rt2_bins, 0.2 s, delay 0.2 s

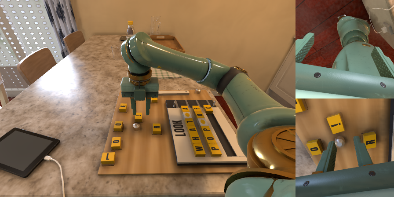R 439 -314 76, 0 0 -100, -71 -70 0, 34. L 321 189 315, 0 0 -100, 0 -100 0, 110. Base. Head -45 36. Camera 155 -62 405, 57 -57 -59, -71 -71 0

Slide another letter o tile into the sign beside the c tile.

0 138 144 121 128 128 127 176 128 128 128 128 128 128 0 128 128 128 128 128
